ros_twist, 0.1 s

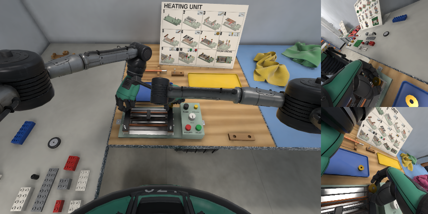R 459 -41 864, 0 0 -100, 85 -52 0, 27, tips 15 26 125, 24 68 126, 6 68 125, -10 40 66, -21 39 60. L 460 135 864, 0 0 -100, 85 -52 0, 28, tips 15 -25 124, 24 -68 125, 6 -68 125, -10 -40 66, -22 -39 60. Base. Head 0 52. Camera 98 0 1363, 57 0 -82, 0 -100 0

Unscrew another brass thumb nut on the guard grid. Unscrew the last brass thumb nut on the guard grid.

right_twist: {linear: {x: 0.000, y: 0.000, z: 0.000}, angular: {x: -0.02, y: 0.00, z: 0.07}}
right_gripper: {position: 0.020}
right_thumb: {thumb_x: 0.001, thumb_y: 0.017, thumb_z: -0.005}
right_index: {index_x: 0.000, index_y: 0.000, index_z: 0.000}
right_middle: {middle_x: 0.000, middle_y: 0.011, middle_z: 0.001}
right_ring: {ring_x: 0.000, ring_y: 0.000, ring_z: 0.000}
right_little: {little_x: 0.000, little_y: 0.000, little_z: 0.000}
left_twist: {linear: {x: 0.000, y: 0.000, z: 0.000}, angular: {x: 0.00, y: 0.00, z: 0.07}}
left_gripper: {position: 0.015}
left_thumb: {thumb_x: 0.000, thumb_y: -0.024, thumb_z: 0.000}
left_index: {index_x: -0.005, index_y: 0.036, index_z: -0.004}
left_middle: {middle_x: 0.000, middle_y: 0.038, middle_z: 0.000}
left_ring: {ring_x: 0.000, ring_y: 0.000, ring_z: 0.000}
left_little: {little_x: 0.000, little_y: 0.000, little_z: 0.000}
cmd_vel: {linear: {x: 0.000, y: 0.000}, angular: {z: 0.00}}
head: {pan: 0.00, tilt: 0.00}
